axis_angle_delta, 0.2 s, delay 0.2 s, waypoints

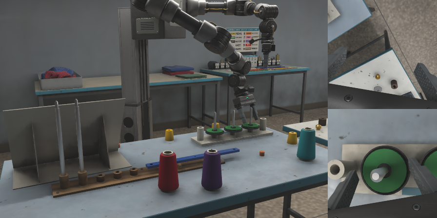R 525 -24 81, 38 -25 -89, -56 -83 0, 81. L 573 263 328, 0 0 -100, 0 100 0, 110. Camera 649 -1589 485, -34 91 -22, 94 35 -2

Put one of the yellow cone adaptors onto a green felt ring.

right position: -0.2 0.1 8.3; rotation: -0.56 0.55 -0.62 0.1; gripper: 7.3
left position: -0.1 0.0 0.1; rotation: 0.10 -0.02 0.99 0.3
